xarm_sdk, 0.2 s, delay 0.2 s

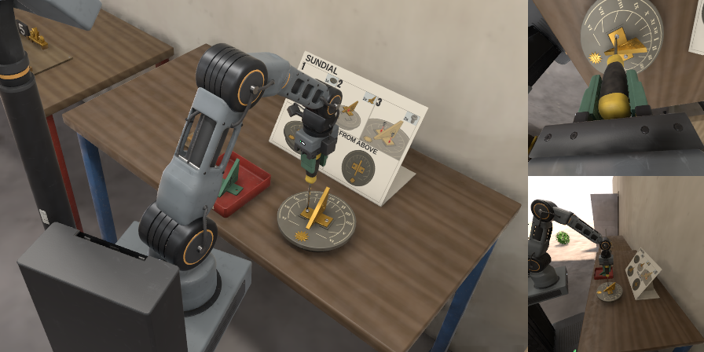R 470 -141 1065, 0 0 -100, 91 -42 0, 29. Base. Camera -570 -413 1982, 69 27 -67, 39 -92 3
arm.set_servo_cartesian([469.8, -140.5, 1064.7, -179.9, -0.2, 65.4])
arm.set_gripper_position(263)
base.move(0.0, 0.0, 0.0)

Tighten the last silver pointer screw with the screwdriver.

arm.set_servo_cartesian([473.9, -141.0, 1064.5, -180.0, 0.0, 121.2])
arm.set_gripper_position(0)
